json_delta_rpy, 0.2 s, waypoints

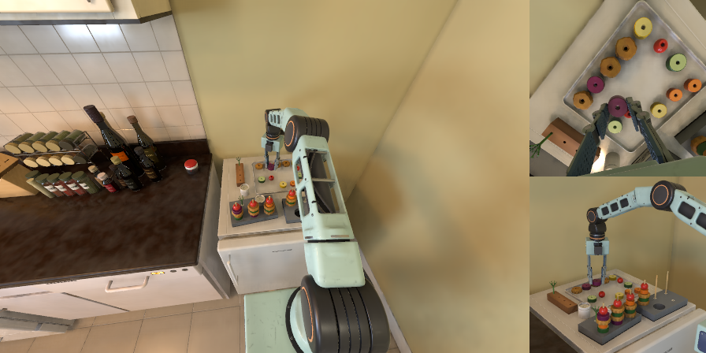R 706 5 74, 1 0 -100, -53 -85 -1, 39. Base. Camera 0 126 718, 69 -8 -72, -12 -99 0

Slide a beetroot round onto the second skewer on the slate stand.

{"arm": {"position": {"x": -30.6, "y": -20.5, "z": 34.0}, "rotation": {"roll": 0.0, "pitch": 0.5, "yaw": -4.0}, "grip": 0.25}, "base": {"forward": -0.2, "left": -0.3, "turn_left": 0.0}}
